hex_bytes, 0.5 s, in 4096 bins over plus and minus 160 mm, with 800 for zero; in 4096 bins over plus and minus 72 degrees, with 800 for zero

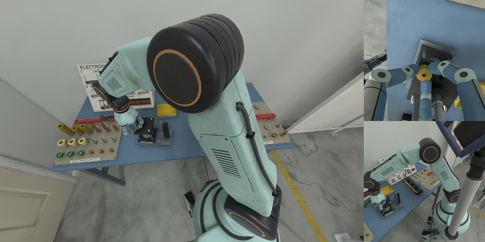R -237 511 321, 0 100 -1, 23 1 97, 18, tips 0 -18 146, 17 6 146, -11 10 145. Base. Head -24 54. Camera 1520, 0 81 58, 100 0 0

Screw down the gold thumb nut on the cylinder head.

80A7DA807803806BCFC1F80067B8939958F48D26628E68CC800800800800800
